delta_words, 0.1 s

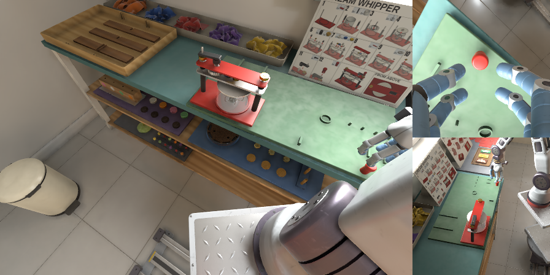R 465 448 239, -1 100 0, -98 -1 -19, 38, tips 18 -27 147, 18 27 146, -18 27 147, -18 -27 147. Head -5 56. Camera 534, 0 83 55, 100 0 0

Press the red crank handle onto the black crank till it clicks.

R down 6 tipaway 0 open 1t500499500i500501500m500500500r500500500
